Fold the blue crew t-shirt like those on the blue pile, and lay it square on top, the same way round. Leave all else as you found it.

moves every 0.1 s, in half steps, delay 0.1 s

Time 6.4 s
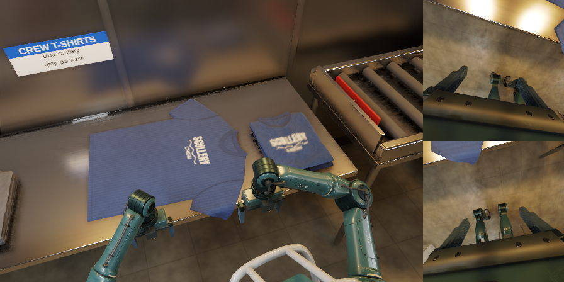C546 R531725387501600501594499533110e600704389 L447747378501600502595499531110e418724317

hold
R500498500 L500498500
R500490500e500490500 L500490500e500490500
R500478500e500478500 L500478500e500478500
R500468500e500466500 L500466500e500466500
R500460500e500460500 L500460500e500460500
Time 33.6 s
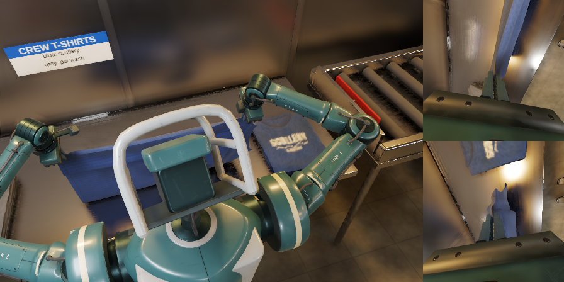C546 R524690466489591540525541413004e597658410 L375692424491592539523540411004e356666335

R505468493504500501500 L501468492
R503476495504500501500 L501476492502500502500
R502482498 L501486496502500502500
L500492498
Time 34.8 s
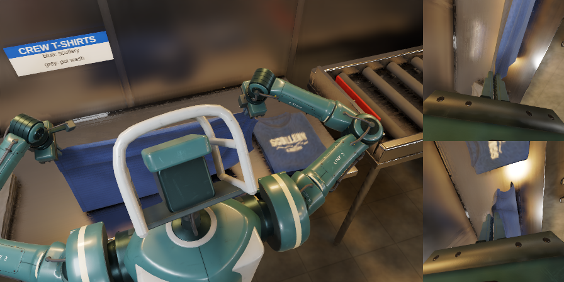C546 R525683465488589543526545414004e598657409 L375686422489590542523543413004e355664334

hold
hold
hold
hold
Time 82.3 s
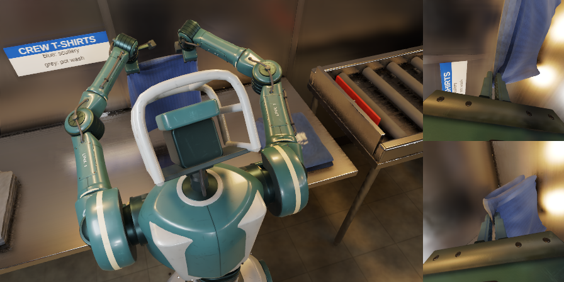C546 R470668534483577561522563426008e538642453 L420672518484577562519563425007e409652415

hold
hold
hold
hold
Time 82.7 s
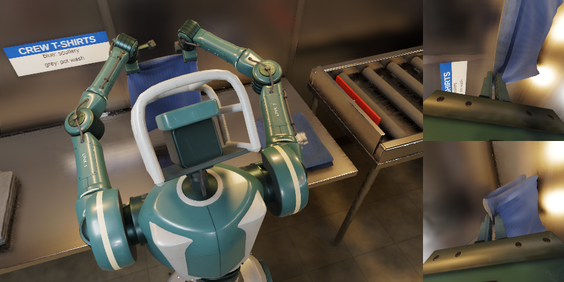C546 R470668534483577561522563426008e538642453 L420672518484577561519563425007e409652415

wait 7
B500499500
B500497500
B500494500
B500491500
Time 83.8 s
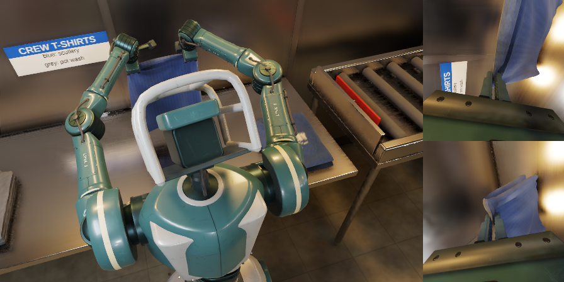C546 R470668534483577561522563426008e538642453 L421672519484577562520563425007e409652415

B500488500
B500485500
L500500500 B501483501
B501480501
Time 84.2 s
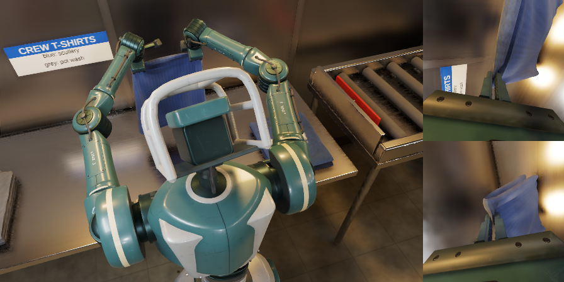C546 R475668535483577561522563426008e543642454 L426672520484577562520563425007e414652417

B501478500
B500476500
B501473501
B501471501
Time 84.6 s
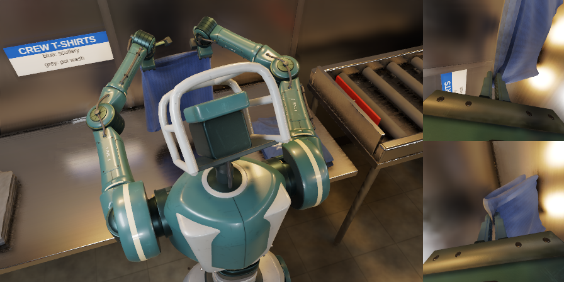C546 R484668539483577561522563426008e551642458 L435672524484577561520563425007e422652420

R500500502 B501469500
B501468500
B501466501
B501464501
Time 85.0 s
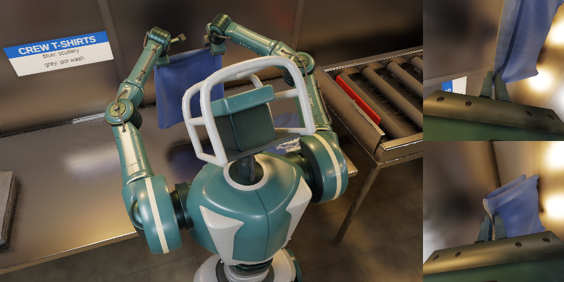C546 R496668544483577561522563426008e563642462 L447672528484577561520563425007e435652424

B501463501
B501462501
B501461501
B501460500
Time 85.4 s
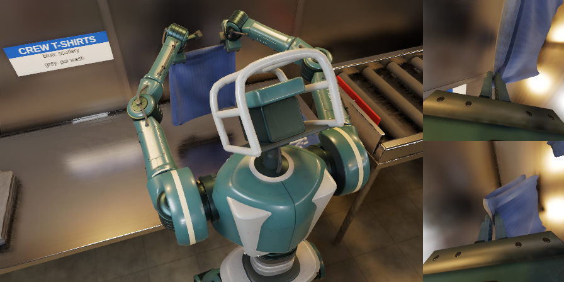C546 R511668549482577561522563426008e578642468 L461672533484577561520563425007e449652430

B502460500
B502459501
B501459501
B501459501
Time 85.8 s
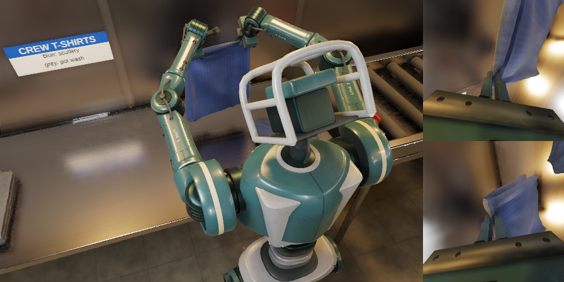C546 R527668555482577561522563426008e594642474 L477672539484577561520563425007e465652436

B501460501
B501460501
B501461501
B501462501
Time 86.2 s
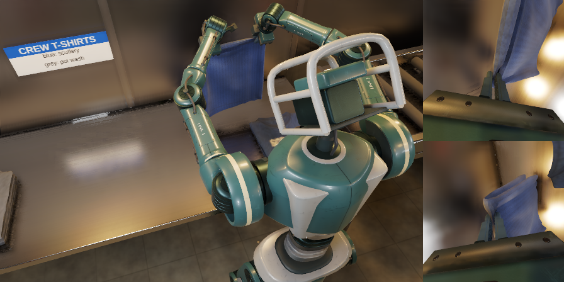C546 R542668561482577561523563426008e610642480 L493672545484577561520563425007e481652441

B501462500
B501464500
B502465501
B502467501
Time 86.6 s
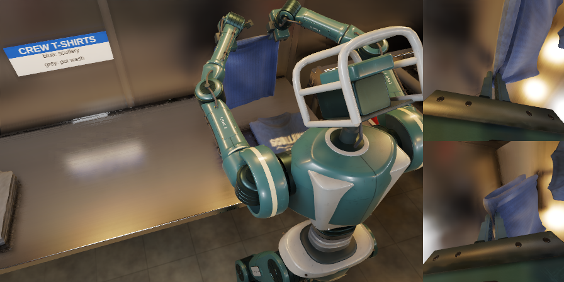C546 R557668566482577561523563426008e624642486 L508672551484577561520563425007e496652447

B501469501
B500471500
B500473500
B501475500
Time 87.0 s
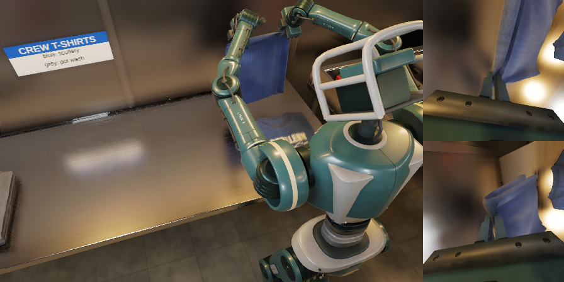C546 R569668571482577561523563426008e637642491 L520672555483577561521563425007e509652451

B501477501
B501480501
B501482500
B501485500
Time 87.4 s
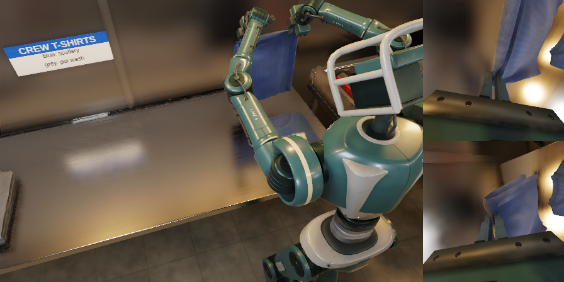C546 R577668574482577561523563426008e646642494 L528672558483577561521563426007e518652455

B500488500
B500490500
B500493500
B500496500
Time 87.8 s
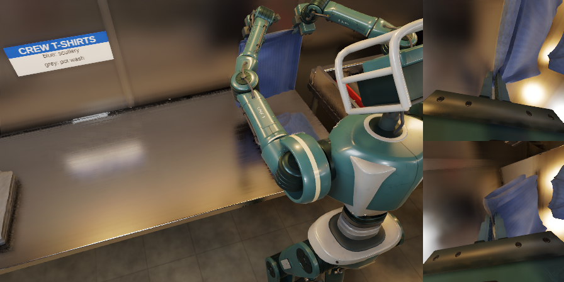C546 R582668576482577561523563426008e651642496 L533672560483577561521563426007e523652457

hold
hold
hold
hold
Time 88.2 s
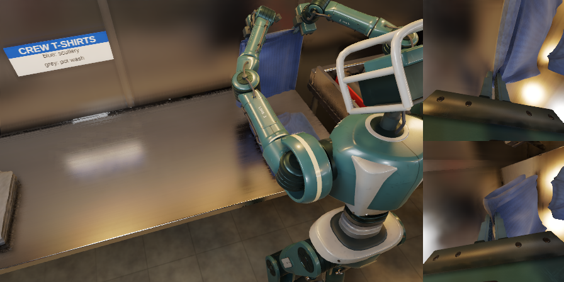C546 R582668576482577561523563426008e652642497 L533672560483577561521563426007e524652457

hold
hold
hold
hold
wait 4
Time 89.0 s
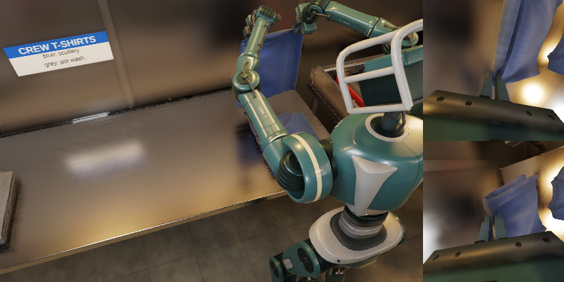C546 R583668576482577561523563426008e652642497 L533672560483577561521563426007e524652457

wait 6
R504504501 L504504501
R511510502 L509510502
R517518503 L513514506
R519524505500502500500 L518516509
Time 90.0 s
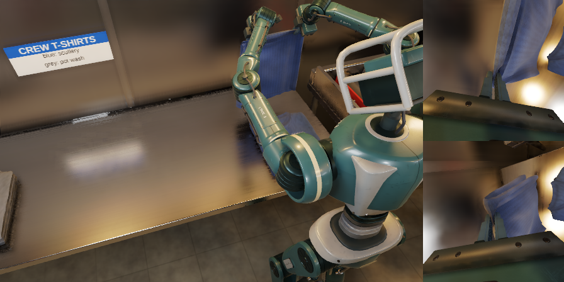C546 R584670577482577561523563426008e653642497 L535673561483577561521563426007e524653457

R521530506 L518522509500502500500
R521532504 L516526507
R518532501500502500500 L513526504
R514532497 L511526502
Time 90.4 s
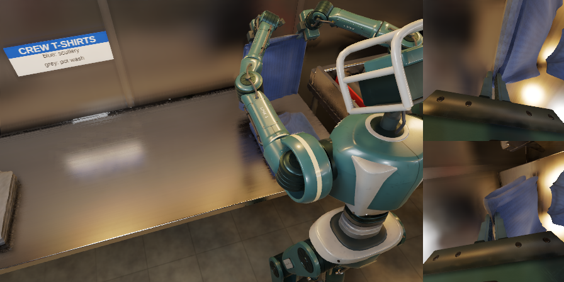C546 R588676578482577561522563426008e658645498 L538678562484577561520563425007e527655459

R507530495 L506528499
R504532491 L501530494
R503532485 L501532486
R507532480 L504534479
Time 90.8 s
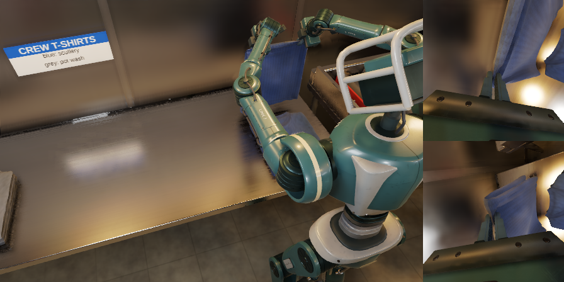C546 R590683576483577561521563426008e661647499 L539684562484577561520563425007e525658459

R506528479 L506532477
R506526477 L506526477
R505522473 L507522472
R509518470 L508518468
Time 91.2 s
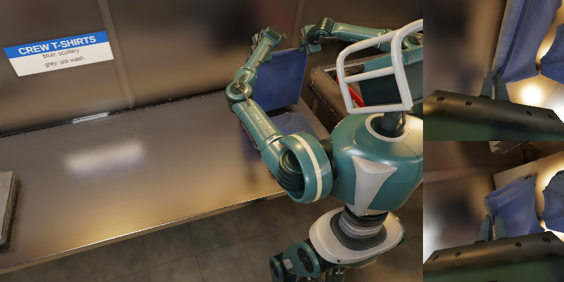C546 R591689571483577561521563426008e666649499 L541690557484577562520564425007e519662456

R510514468500500498500 L508516468
R510516466 L510516468e475502486
R508518466 L510514468498500500500
R510516466 L508512466
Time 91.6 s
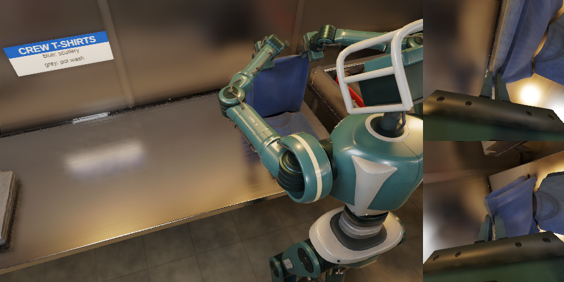C546 R593693564483578561522563426008e671649498 L543694550484577561520564425007e513664454

R510514464 L508514464498500498500
R512514463498500500500 L508514464
R512514463 L508514466
R512514465 L510516466
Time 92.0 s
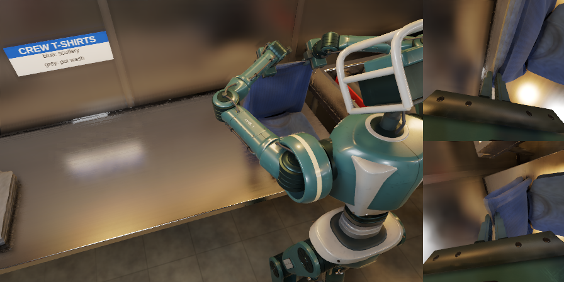C546 R595696557483578560522563425008e675649498 L544697542484578561520563425007e508666451

R510514468500500498500 L508516468
R509518470e511496496 L508518468498500500500
R507520472 L507520470
R507524474498500500500 L509522470
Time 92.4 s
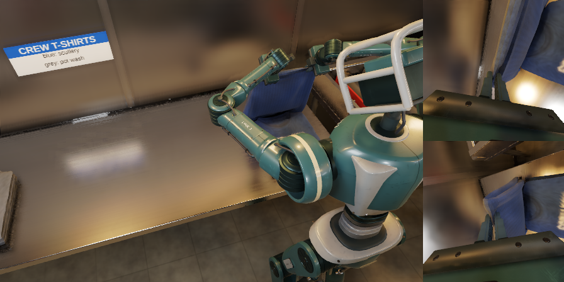C546 R597699550484578560522562425008e679649497 L546701535484578560520562424007e505668448

R509526474 L509524470498500498500
R509526474498500498500 L507524472
R510524476 L508524476
R509522480 L506524479
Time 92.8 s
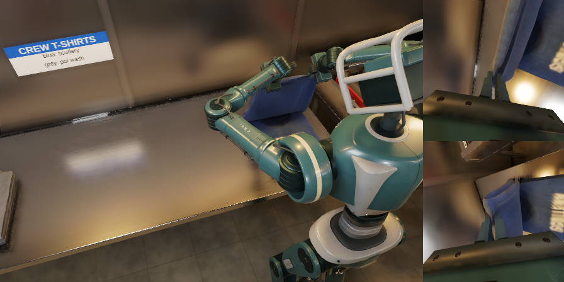C546 R599705544484579559522561424008e681651496 L548706529485579560520561424007e502671446

R505518485 L505520485498500500500
R504514487 L504514489
L503508495
hold
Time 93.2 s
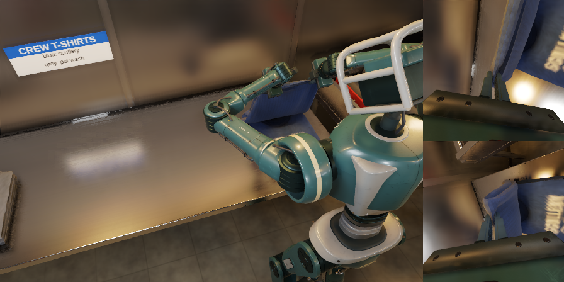C546 R600708541484579559522561424008e682652496 L549709526485579559520561423007e501673445

L500500500
hold
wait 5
R501502496 L501500496
R504504489 L502502489
